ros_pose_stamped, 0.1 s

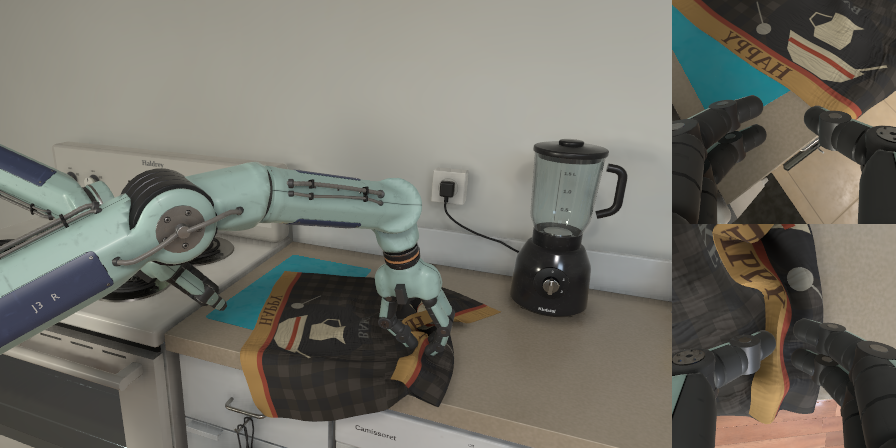R 715 -688 57, 24 -18 -95, -2 -98 18, 15, tips 0 -19 176, 15 18 178, -15 18 178. L 650 -279 93, 53 -41 -74, -55 -83 7, 37, tips 0 31 176, 15 -29 178, -15 -29 178. Camera -139 -862 569, 88 35 -32, 38 -93 1
right_pose: {position: {x: 0.7152, y: -0.6885, z: 0.0567}, orientation: {x: 0.989, y: 0.001, z: 0.119, w: 0.092}}
right_gripper: {position: 0.0148}
right_thumb: {thumb_x: 0.0000, thumb_y: -0.0193, thumb_z: 0.1761}
right_index: {index_x: 0.0152, index_y: 0.0178, index_z: 0.1781}
right_middle: {middle_x: -0.0152, middle_y: 0.0181, middle_z: 0.1778}
left_pose: {position: {x: 0.6499, y: -0.2794, z: 0.0928}, orientation: {x: 0.896, y: -0.256, z: 0.336, w: 0.135}}
left_gripper: {position: 0.0366}
left_thumb: {thumb_x: 0.0000, thumb_y: 0.0305, thumb_z: 0.1763}
left_index: {index_x: 0.0152, index_y: -0.0286, index_z: 0.1779}
left_middle: {middle_x: -0.0152, middle_y: -0.0286, middle_z: 0.1779}

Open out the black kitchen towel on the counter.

right_pose: {position: {x: 0.7158, y: -0.6884, z: 0.0699}, orientation: {x: 0.989, y: 0.001, z: 0.119, w: 0.091}}
right_gripper: {position: 0.0195}
right_thumb: {thumb_x: 0.0000, thumb_y: -0.0223, thumb_z: 0.1766}
right_index: {index_x: 0.0152, index_y: 0.0202, index_z: 0.1786}
right_middle: {middle_x: -0.0152, middle_y: 0.0204, middle_z: 0.1782}
left_pose: {position: {x: 0.6431, y: -0.2804, z: 0.1005}, orientation: {x: 0.864, y: -0.280, z: 0.377, w: 0.182}}
left_gripper: {position: 0.0386}
left_thumb: {thumb_x: 0.0000, thumb_y: 0.0324, thumb_z: 0.1763}
left_index: {index_x: 0.0152, index_y: -0.0303, index_z: 0.1779}
left_middle: {middle_x: -0.0152, middle_y: -0.0303, middle_z: 0.1779}
